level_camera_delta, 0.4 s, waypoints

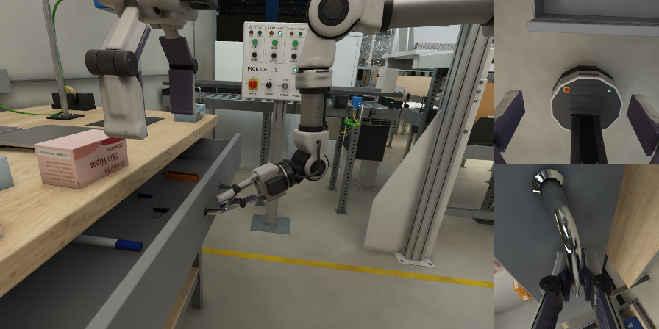R -37 278 532, -88 34 -32, 37 93 -5, 10. L -73 48 235, 0 100 0, 13 0 99, 96. Camera 325, 1 33 94, 100 -4 0

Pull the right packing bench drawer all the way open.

R663498477495490493490 L502499502500500501500
